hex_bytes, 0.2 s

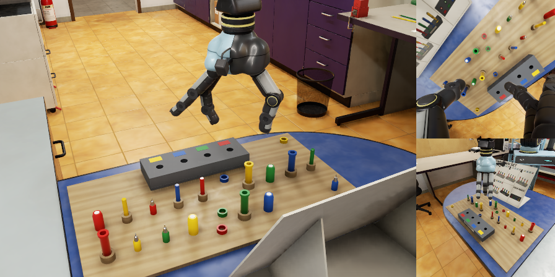R 48 367 731, 0 100 0, -91 0 40, 85, tips 0 -56 176, 30 123 158, 0 52 178, -30 125 157. Camera 566, -2 49 87, 100 3 0

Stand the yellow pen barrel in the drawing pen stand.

7B77D48C68028029DA80180082A8008008008008007DA800800800800
